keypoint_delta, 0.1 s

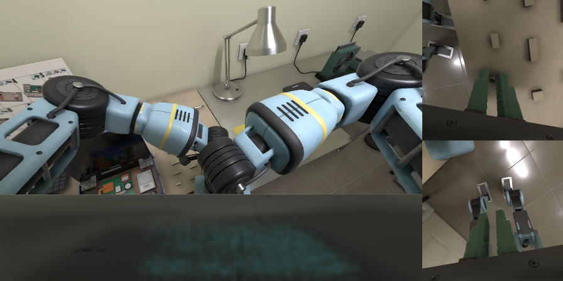R 22 445 121, 0 100 0, 100 0 0, 11. L -23 577 257, -18 98 -1, -2 0 100, 12. Base. Head 0 54. Camera 1417, 0 81 58, 100 0 0

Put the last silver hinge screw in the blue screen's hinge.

L500500500500500488500500512 B500500500 E500500
